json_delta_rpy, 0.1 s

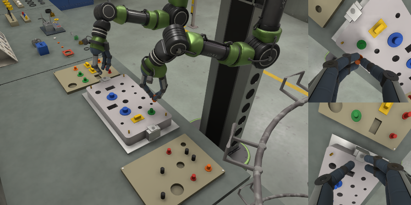R 516 -213 94, 0 1 -100, -85 -53 0, 20, tips 0 -19 145, 12 18 146, -12 18 146. L 442 78 109, -1 1 -100, 65 -76 -1, 1, tips 0 9 145, 12 -8 147, -12 -8 147. Base. Camera 849 680 668, -43 -64 -64, -83 56 0

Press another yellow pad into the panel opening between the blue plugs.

{"right": {"position": {"x": -0.5, "y": -21.3, "z": -0.3}, "rotation": {"roll": 0.2, "pitch": 0.3, "yaw": -4.1}}, "left": {"position": {"x": -0.2, "y": -13.3, "z": 0.0}}}
